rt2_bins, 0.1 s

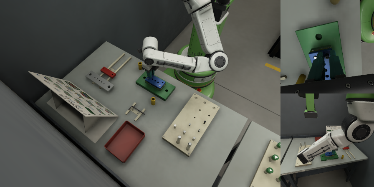R 587 -42 76, 0 0 -100, -100 3 0, 16. Base. Camera 1148 389 993, -39 -37 -85, -61 79 -6

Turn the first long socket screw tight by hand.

0 128 128 128 128 128 129 255 128 128 128
